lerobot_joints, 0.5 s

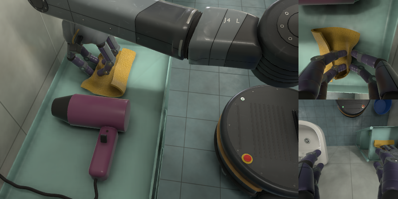R joints 113 30 -93 85 109 -100 -34, 679 -91 1123, 0 0 -100, 0 100 0, 151, tips 22 -87 176, 22 87 176, -22 87 176, -22 -87 176. L joints 72 29 -67 50 -110 93 16, 758 217 820, -5 0 -100, 100 -3 -5, 9, tips 22 16 172, 22 -12 171, -22 -13 171, -22 13 171. Torso joints 572. Camera 538 698 1356, 9 -58 -81, -99 -15 -1
{"right_j1.pos": 112.6, "right_j2.pos": 29.8, "right_j3.pos": -92.8, "right_j4.pos": 84.9, "right_j5.pos": 108.9, "right_j6.pos": -100.1, "right_j7.pos": -33.8, "right_grip.pos": 100, "right_thumb_x.pos": 22.1, "right_thumb_y.pos": -87.4, "right_thumb_z.pos": 176.0, "right_index_x.pos": 22.1, "right_index_y.pos": 87.2, "right_index_z.pos": 176.1, "right_middle_x.pos": -22.1, "right_middle_y.pos": 87.2, "right_middle_z.pos": 176.1, "right_ring_x.pos": -22.1, "right_ring_y.pos": -87.2, "right_ring_z.pos": 176.1, "left_j1.pos": 71.9, "left_j2.pos": 29.5, "left_j3.pos": -67.1, "left_j4.pos": 50.4, "left_j5.pos": -110.1, "left_j6.pos": 92.8, "left_j7.pos": 16.2, "left_grip.pos": 6, "left_thumb_x.pos": 22.0, "left_thumb_y.pos": 15.6, "left_thumb_z.pos": 172.4, "left_index_x.pos": 22.1, "left_index_y.pos": -12.4, "left_index_z.pos": 171.2, "left_middle_x.pos": -22.1, "left_middle_y.pos": -13.0, "left_middle_z.pos": 171.4, "left_ring_x.pos": -22.1, "left_ring_y.pos": 12.7, "left_ring_z.pos": 171.4, "t1.pos": 571.6}

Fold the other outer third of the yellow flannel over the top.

{"right_j1.pos": 112.6, "right_j2.pos": 29.8, "right_j3.pos": -92.8, "right_j4.pos": 84.8, "right_j5.pos": 108.9, "right_j6.pos": -100.1, "right_j7.pos": -33.9, "right_grip.pos": 100, "right_thumb_x.pos": 22.1, "right_thumb_y.pos": -87.4, "right_thumb_z.pos": 176.0, "right_index_x.pos": 22.1, "right_index_y.pos": 87.2, "right_index_z.pos": 176.1, "right_middle_x.pos": -22.1, "right_middle_y.pos": 87.2, "right_middle_z.pos": 176.1, "right_ring_x.pos": -22.1, "right_ring_y.pos": -87.2, "right_ring_z.pos": 176.1, "left_j1.pos": 71.8, "left_j2.pos": 29.7, "left_j3.pos": -67.3, "left_j4.pos": 50.8, "left_j5.pos": -109.8, "left_j6.pos": 94.0, "left_j7.pos": 16.4, "left_grip.pos": 0, "left_thumb_x.pos": 22.0, "left_thumb_y.pos": -3.4, "left_thumb_z.pos": 165.5, "left_index_x.pos": 22.1, "left_index_y.pos": 10.7, "left_index_z.pos": 160.8, "left_middle_x.pos": -22.1, "left_middle_y.pos": 12.0, "left_middle_z.pos": 160.7, "left_ring_x.pos": -22.1, "left_ring_y.pos": -12.3, "left_ring_z.pos": 160.7, "t1.pos": 571.6}
